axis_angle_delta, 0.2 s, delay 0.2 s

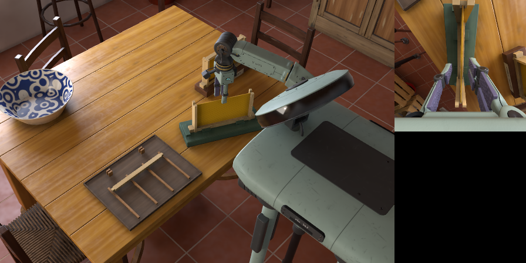R 611 -246 196, 1 0 -100, 89 -46 1, 36. Camera -221 766 1406, 47 -49 -74, -72 -70 1

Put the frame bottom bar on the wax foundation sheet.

position: 1.2 8.2 2.0; rotation: 0.01 0.11 0.99 4.7
